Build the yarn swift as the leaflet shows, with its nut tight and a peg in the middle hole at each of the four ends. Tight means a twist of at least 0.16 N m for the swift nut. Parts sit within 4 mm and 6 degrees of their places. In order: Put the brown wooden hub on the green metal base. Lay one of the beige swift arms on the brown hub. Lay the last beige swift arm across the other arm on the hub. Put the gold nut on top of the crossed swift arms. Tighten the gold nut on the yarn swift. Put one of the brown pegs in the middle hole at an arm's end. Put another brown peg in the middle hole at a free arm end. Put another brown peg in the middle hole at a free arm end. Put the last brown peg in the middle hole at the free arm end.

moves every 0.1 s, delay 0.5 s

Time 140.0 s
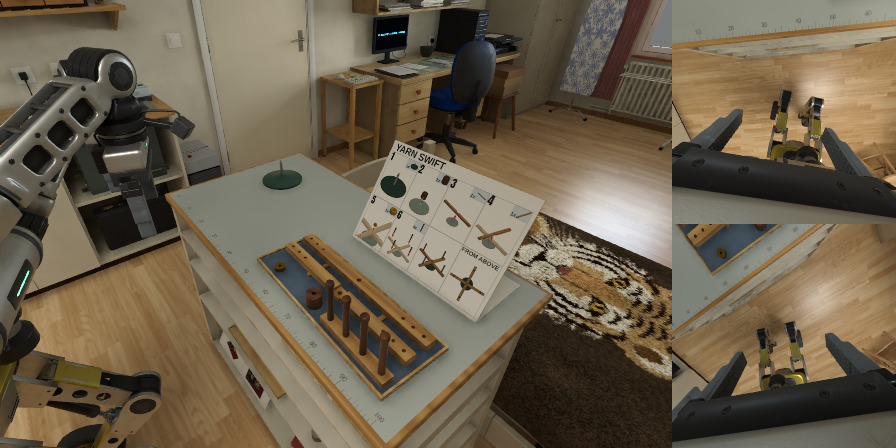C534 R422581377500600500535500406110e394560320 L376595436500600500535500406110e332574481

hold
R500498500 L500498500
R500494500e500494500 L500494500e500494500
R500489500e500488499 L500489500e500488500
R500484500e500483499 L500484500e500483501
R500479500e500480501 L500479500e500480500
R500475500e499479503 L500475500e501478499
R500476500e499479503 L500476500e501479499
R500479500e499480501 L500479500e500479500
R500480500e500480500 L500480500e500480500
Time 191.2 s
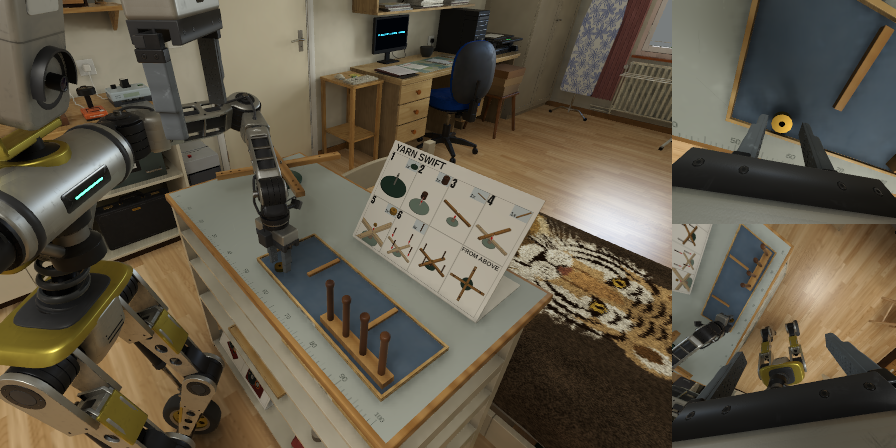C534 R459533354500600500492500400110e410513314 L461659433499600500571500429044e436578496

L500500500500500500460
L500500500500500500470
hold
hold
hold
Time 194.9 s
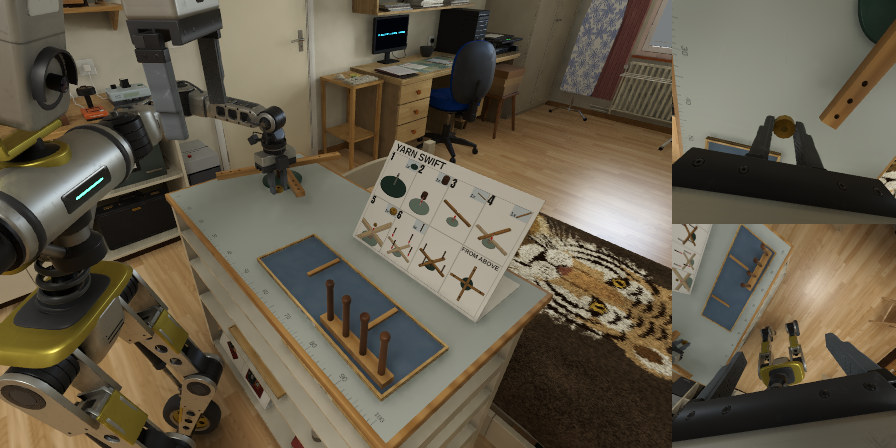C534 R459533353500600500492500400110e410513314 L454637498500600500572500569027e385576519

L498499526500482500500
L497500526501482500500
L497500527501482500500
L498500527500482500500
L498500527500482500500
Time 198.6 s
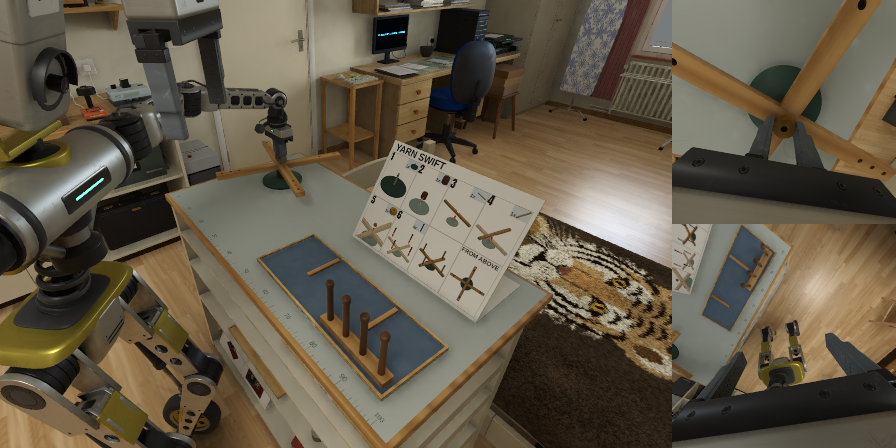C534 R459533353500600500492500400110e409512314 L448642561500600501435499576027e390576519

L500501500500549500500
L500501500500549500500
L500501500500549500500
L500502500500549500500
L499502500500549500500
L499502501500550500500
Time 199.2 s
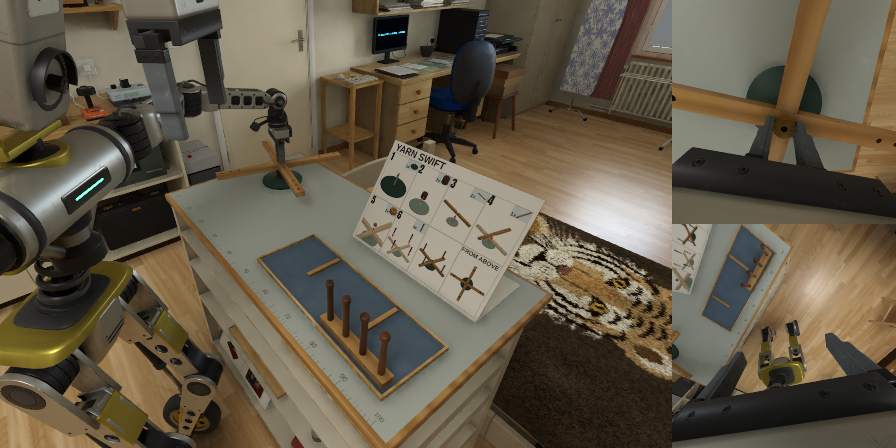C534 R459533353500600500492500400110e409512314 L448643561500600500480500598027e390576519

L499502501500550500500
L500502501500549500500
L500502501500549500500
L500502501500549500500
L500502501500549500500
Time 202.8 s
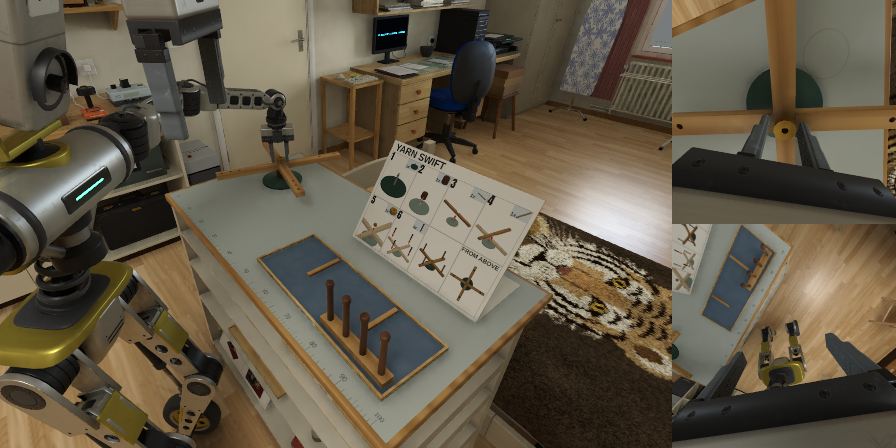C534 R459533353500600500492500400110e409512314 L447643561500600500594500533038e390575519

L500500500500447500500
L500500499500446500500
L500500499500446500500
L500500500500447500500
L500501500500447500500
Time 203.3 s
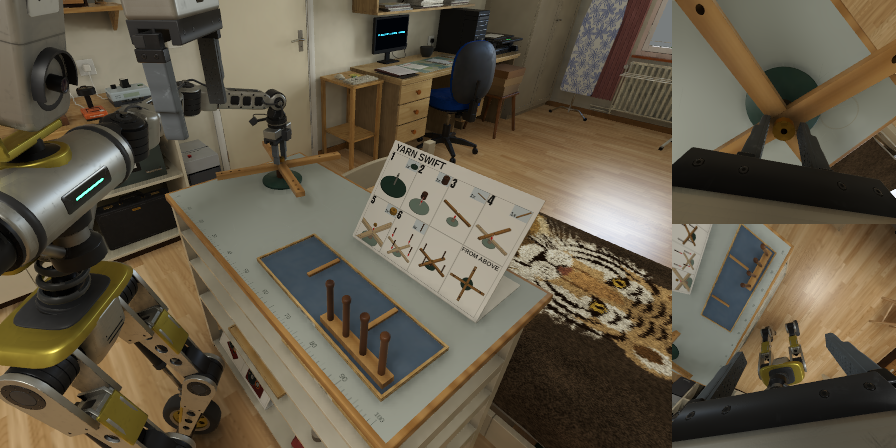C534 R459533354500600500492500400110e409512314 L447643561500600500521500598038e390575519

L501500500500446500500
L501500500500446500500
L500500501500447500500
L500500500500447500500
L499500500500446500500
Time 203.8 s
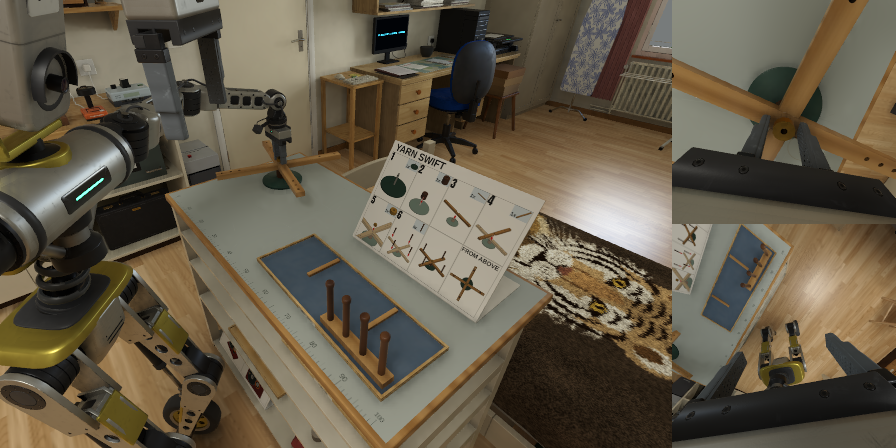C534 R459533353500600500492500400110e409512314 L447643560500600500427500569038e390575519

L499500501500446500500
L500500501500446500500
L501500500500447500500
L500500499500447500500
L500500499500446500500
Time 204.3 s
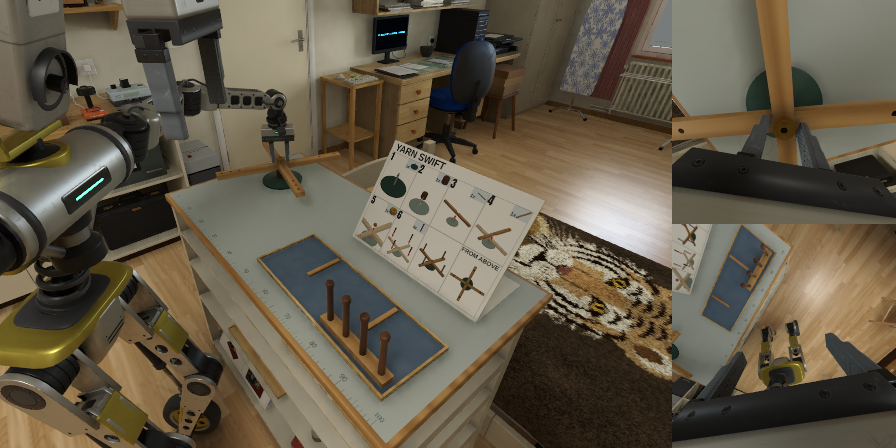C534 R459533354500600500492500400110e409512314 L447643560500600500404500473038e390575519

L500499500500446500500
L500499500500452500500
L500500500500472500500
L500500500500491500500
hold
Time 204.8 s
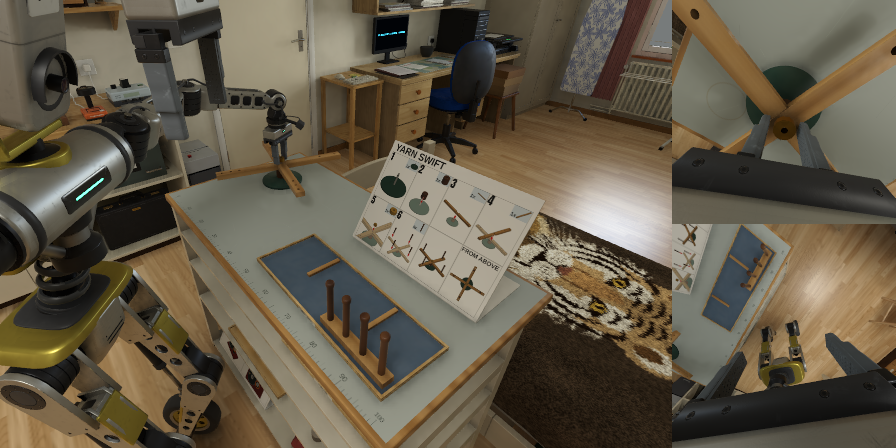C534 R459533353500600500492500400110e409512314 L447643560500600500474500404038e390575519

L500500500500500500461
hold
hold
hold
L500500500500505500500
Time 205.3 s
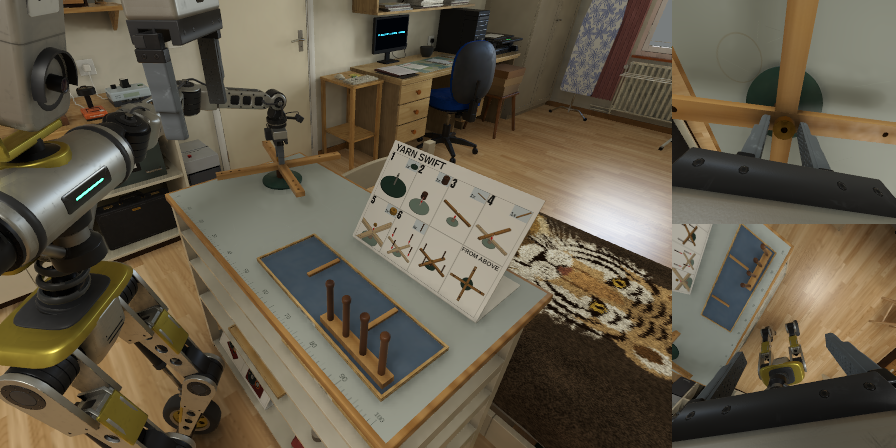C534 R459533354500600500492500400110e409512314 L447643560500600500529500404038e390575519

L500500500500525500500
L500501500500545500500
L500500500500552500500
L500500501500553500500
L500500501500554500500
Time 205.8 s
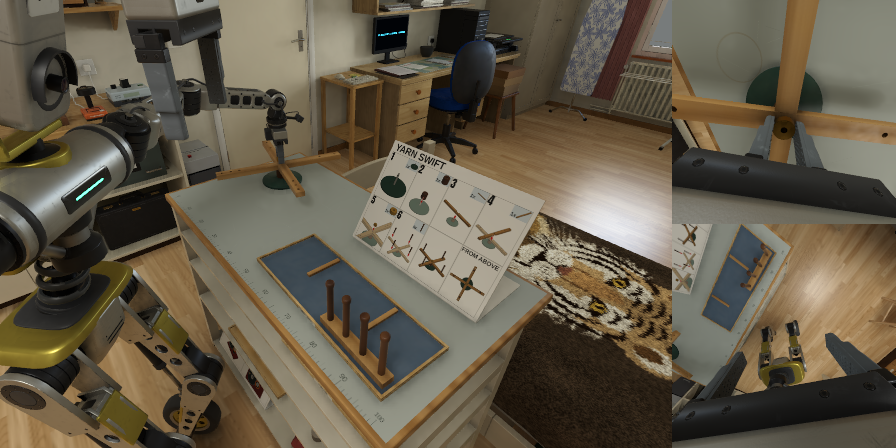C534 R459533353500600500492500400110e409512314 L447643560500600500527500404027e390575519

L500500500500554500500
L500500500500553500500
L500500500500553501500
L500500500500554501500e501502499
L500501500500554500500e499502500
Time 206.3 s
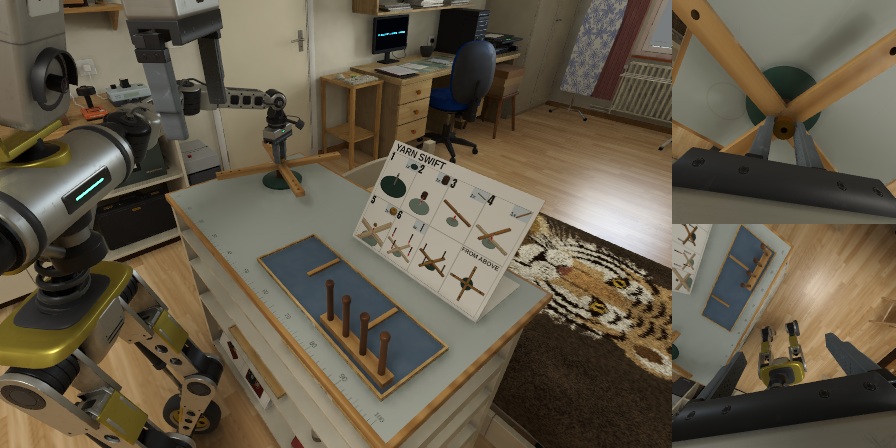C534 R459533353500600500492500400110e409512314 L447643561500600500437500422027e390574519

L499501500500554500500e499501500
L499501500500554500500e500500500
L499501500500553500500e500500500
L499501500500553500500e500500500
L499501500500554500500e501500500
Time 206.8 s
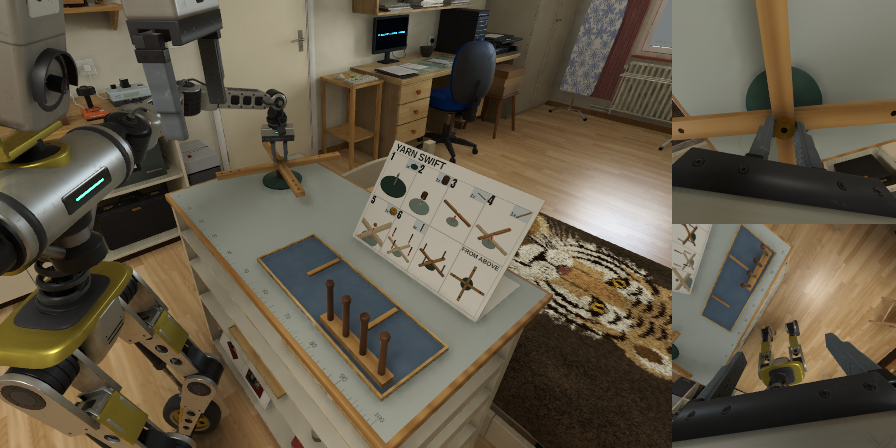C534 R459533353500600500492500400110e409513315 L448643561500600500401500514027e390575519

L499501500500554500500e501500500
L499501500500554500500e501500500
L499501500500553500500e501500500
L499501500500553500500e501500499
L500501500500554500500e500501500
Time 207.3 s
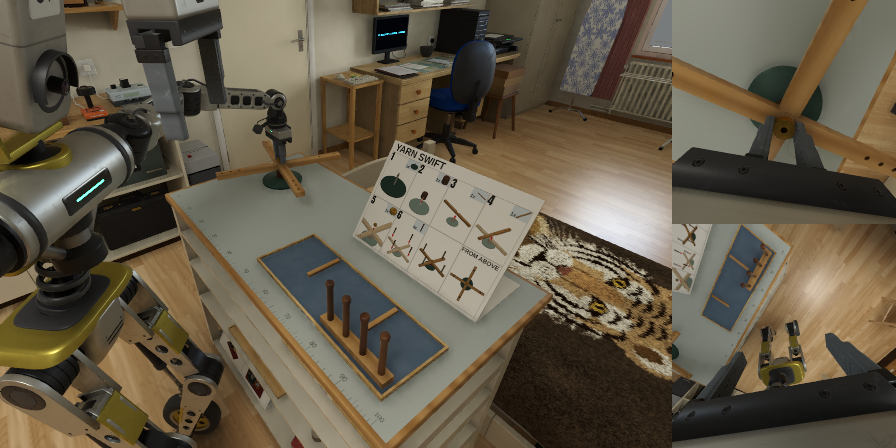C534 R459533353500600500492500400110e409513315 L448643561500600500461500592027e390575519

L499501500500554500500e500500501
L499501500500554500500e500500500
L499501500501553500500e500500500
L499501500501553500500e500500500
L499501500500554500500e500500500
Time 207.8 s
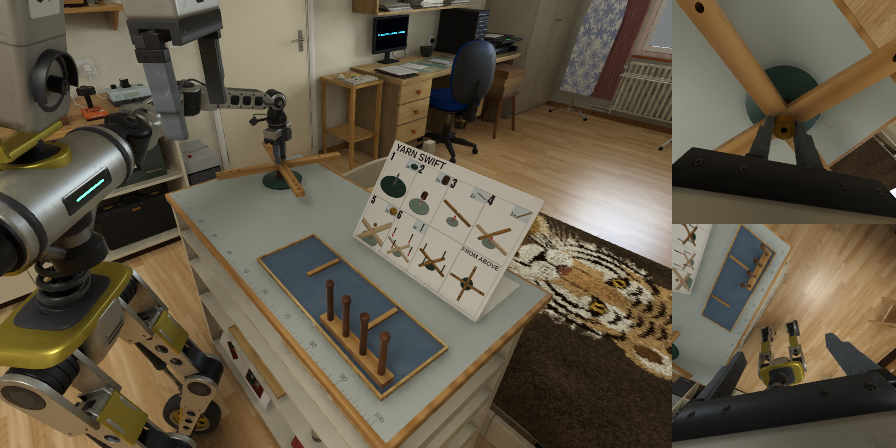C534 R459533353500600500492500400110e409513315 L448643560500600500558500581027e390575519

L500501500500554500500e501500500
L500501500500554500500e500500500
L500501500500548500500e500500500
L500501500500528501500e500500500
L500501500500509500500e500500500
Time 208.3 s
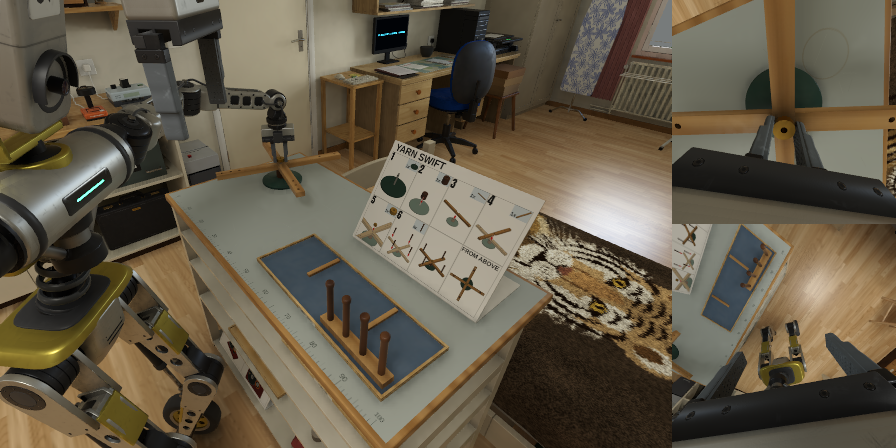C534 R459533353500600500492500400110e409513315 L448643560500600500600500492027e390575519

L500501500500502500500e499500500
Le500500500
hold
L500501500500499500514
L500501500500500500511
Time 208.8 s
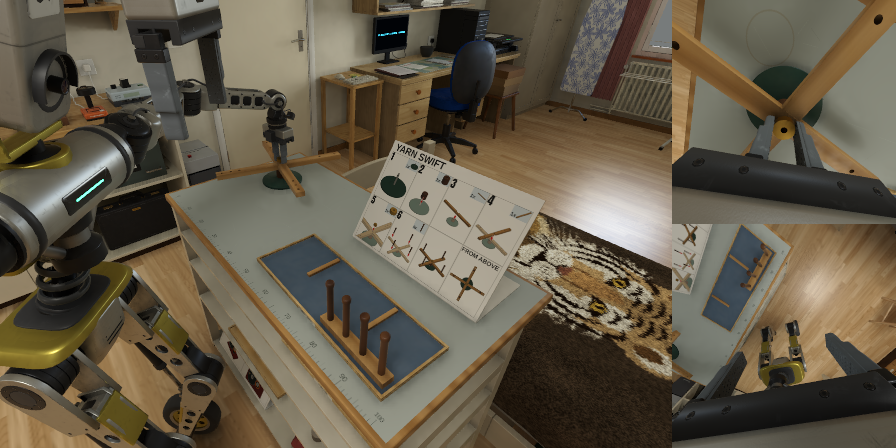C534 R459533353500600500492500400110e409513315 L447643560500600500574500432027e390575519

L500500500500500500500
hold
L500499500500495500500
L500500500500475500500
L500501500500455500500
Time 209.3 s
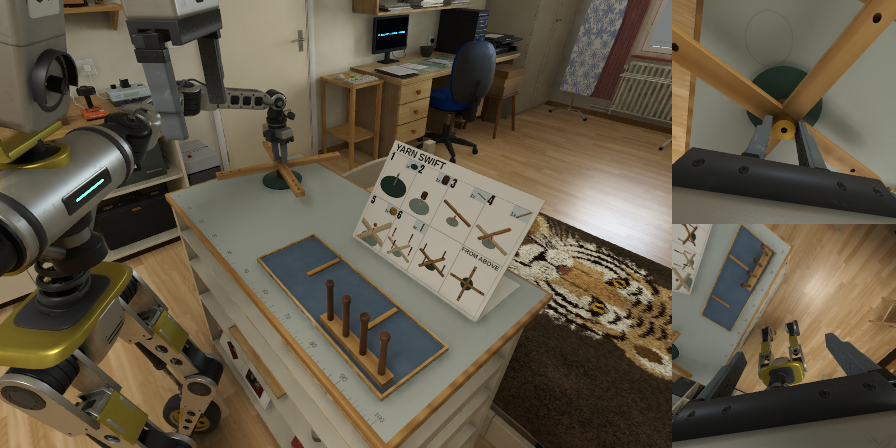C534 R459533354500600500492500400110e409513315 L447644560500600500573500432038e390575519

L500500500500448500500
L500500500500447500500
L500500500500446500500
L500500500500446500500
L500500500500446500500
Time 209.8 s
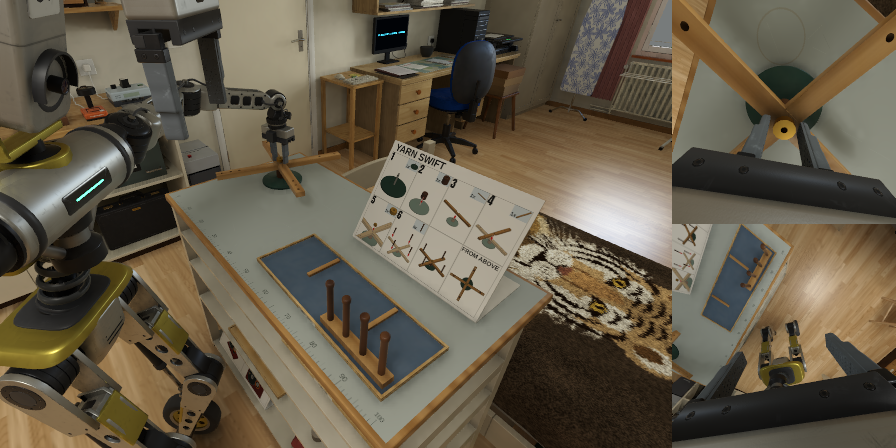C534 R459533354500600500492500400110e409513315 L447644560500600500593500463038e390575519

L500500500500447500500
L500500500500447500500
L500500500500446500500
L500500500500446500500
L500500501500447500500
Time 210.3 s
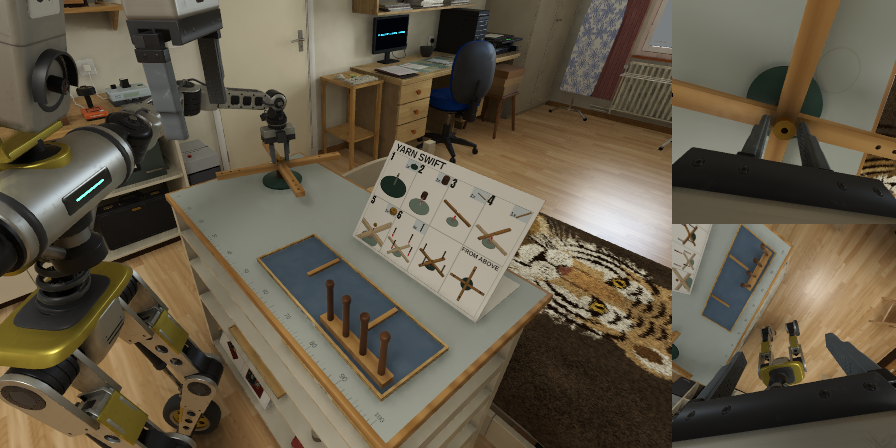C534 R459533354500600500492500400110e409513315 L447644560500600500580500560038e390575519

L500500501500447500500
L500500500500446500500
L500500500501446500500
L500499500501447500500
L500499500500447500500
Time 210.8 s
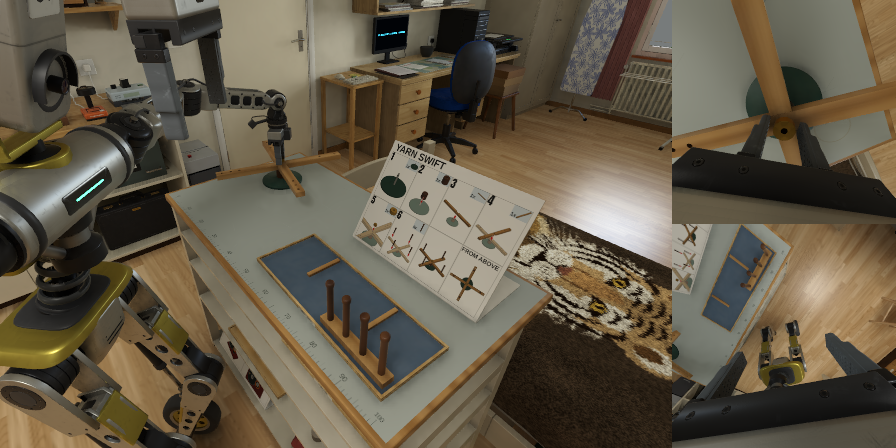C534 R459533353500600500492500400110e409513315 L447643561500600500490500599038e390575519

L500500500500446500500
L500501499500446500500
L500500499500447500500
L500500500500447500500
L500500501500446500500
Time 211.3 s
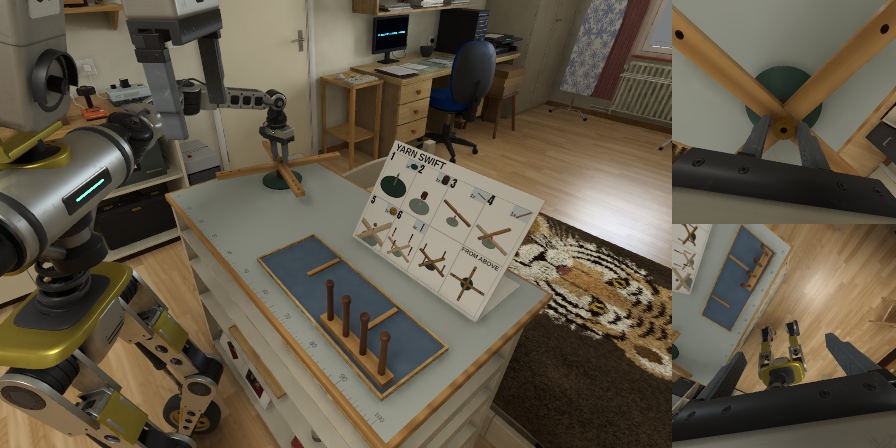C534 R459533353500600500492500400110e409513315 L447643561500600500410500543038e390574519

L500500501500446500500
L500500500500446500500
L500500499500447500500
L500500500500447500500
L499500500500446500500
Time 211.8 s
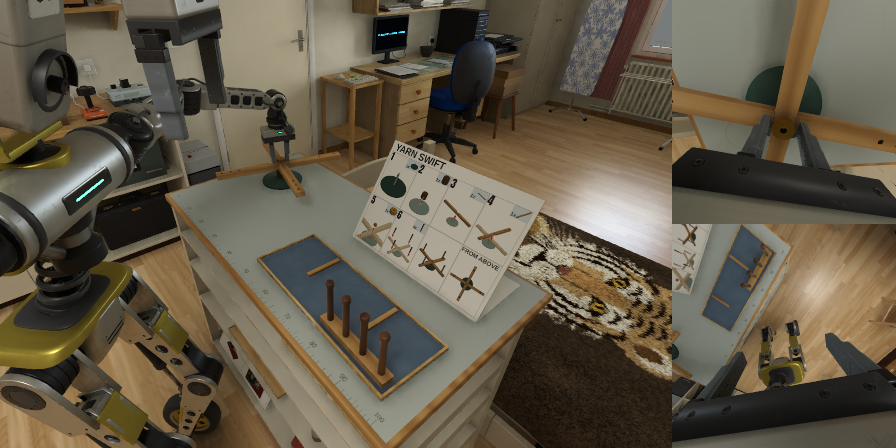C534 R459533353500600500492500400110e409513315 L447643561500600500417500444038e390574519

L500500500500451500500
L500500500500472500500
L500500500500491500500
L500500500
L500500500500500500461
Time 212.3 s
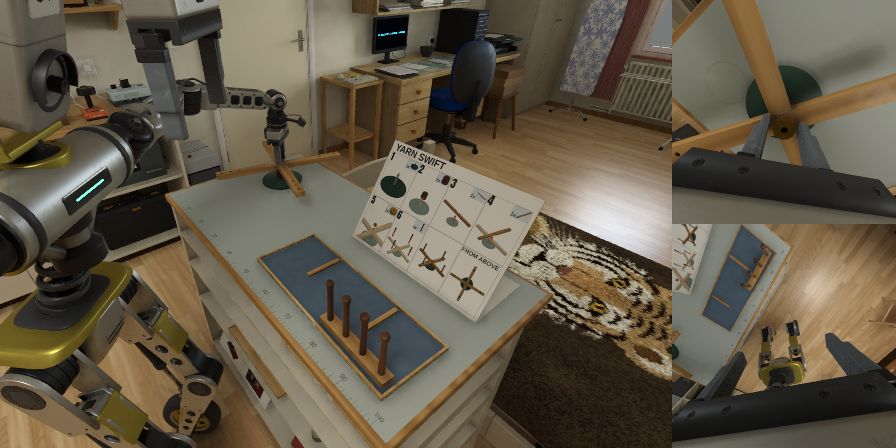C534 R459533354500600500492500400110e409513315 L447643560500600500505500400038e390574519

hold
hold
hold
L500500500500506500500
L500500500500525500500
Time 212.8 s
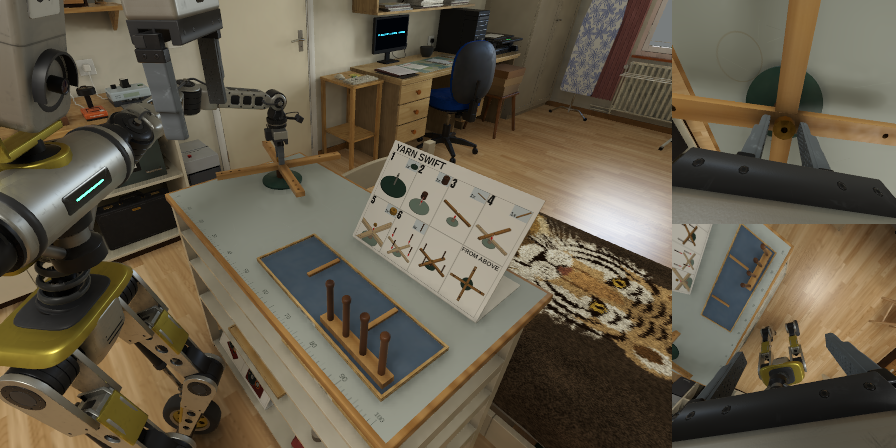C534 R459533353500600500492500400110e409513315 L447643560500600500530500405033e390574519

L500500500500544500500
L500500500500552500500
L500501500500554500500
L500501500500554500500
L500501499500554500500
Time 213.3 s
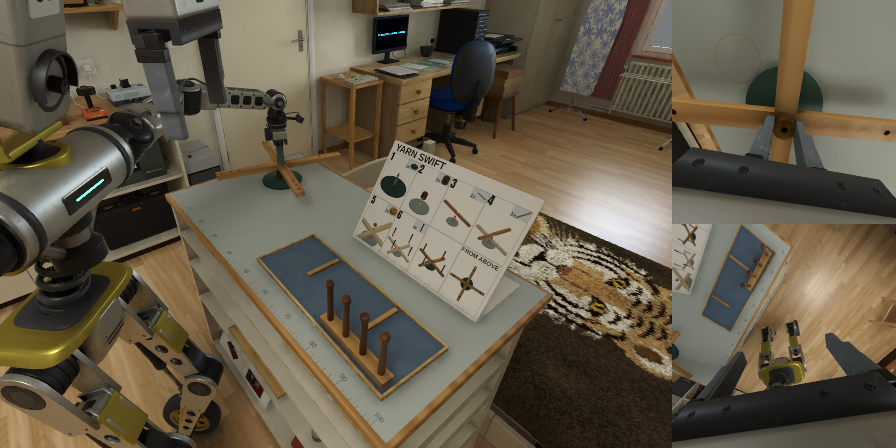C534 R459533354500600500492500400110e409513315 L447643560500600500513500401027e390574519

L500501499500554500500
L500501499500553500500
L500501499500553500500
L500500499500554501500
L500500499500554501500
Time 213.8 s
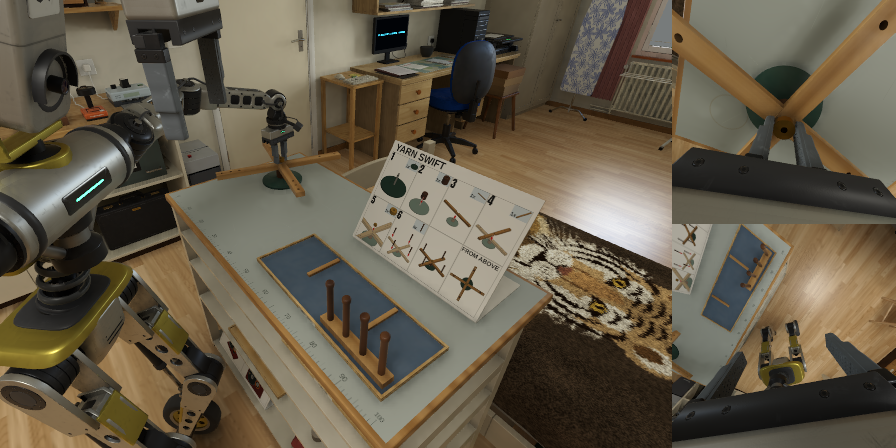C534 R459533354500600500492500400110e409513315 L447643561500600500423500437027e390574519

L500500499499554500500
L500500500499554500500
L500500500500553500500
L500500500500553500500
L500500500500554500500
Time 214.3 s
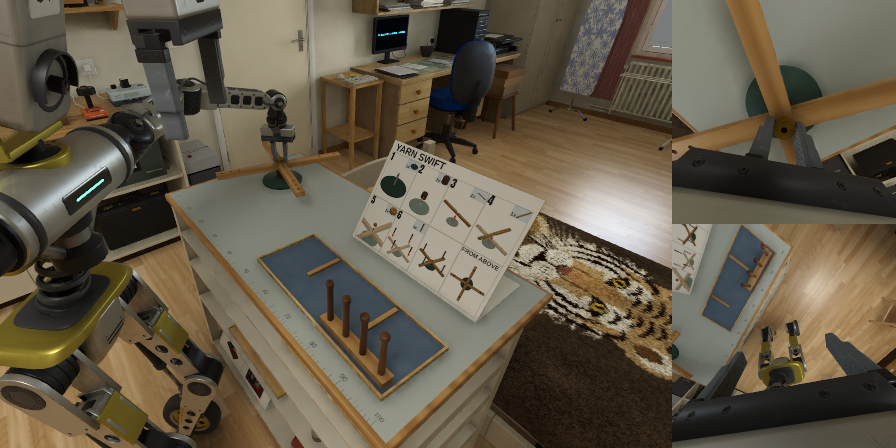C534 R459533354500600500492500400110e409513315 L448644561500600501406500533027e390574519

L500500500500554500500
L500501500500554500500
L500501500500554500500
L500501500500553500500
L500501500500553500500e499502501
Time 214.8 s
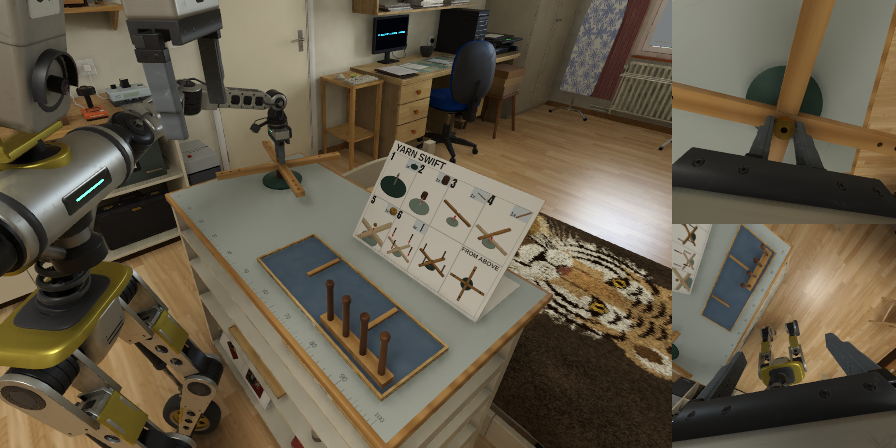C534 R459533353500600500492500400110e409513315 L448644561500600500480500598027e391574519

Re498499501 L500501500500554500500e499504500
L500501500500554500500
L500501500500559500500
L500501500500556500500
L500501500500553500500
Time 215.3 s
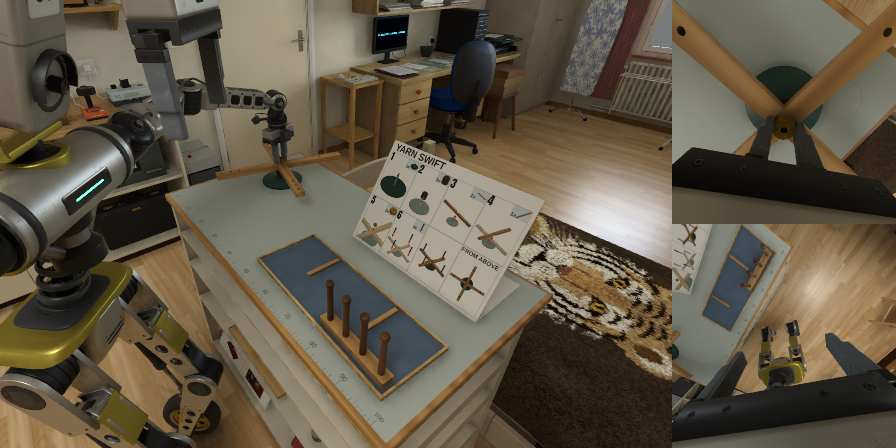C534 R459533353500600500492500400110e409513315 L448644560500600500573500568027e391574519

L500501500500553500500
L500501500500549500500
L500501500500529500500
L500501500500509500500
hold
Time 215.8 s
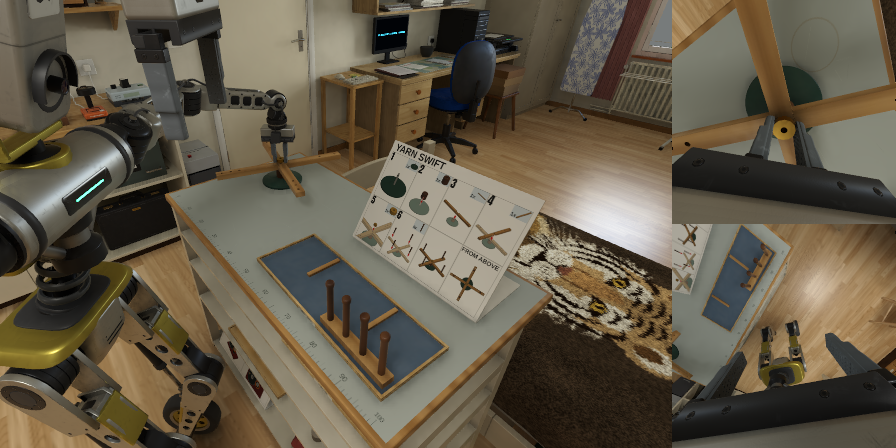C534 R459533353500600500492500400110e408512315 L447644560500600500596500472027e390575519

hold
L500501500500500500514
L500501500500500500512
L500501501
hold
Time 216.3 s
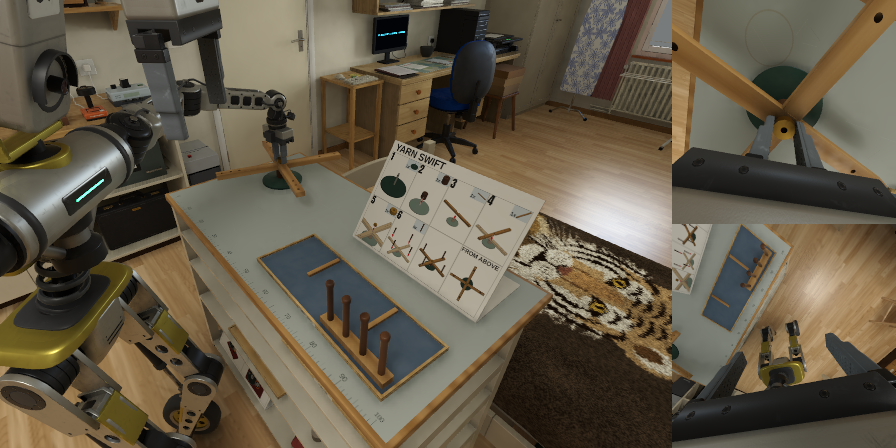C534 R459533353500600500492500400110e408512315 L447644560500600500574500432027e390575519

L500499500500495500500
L500499500500475500500
L500500500500455500500
L500500500500448500500
L501499500500447500500
L500500500500446500500
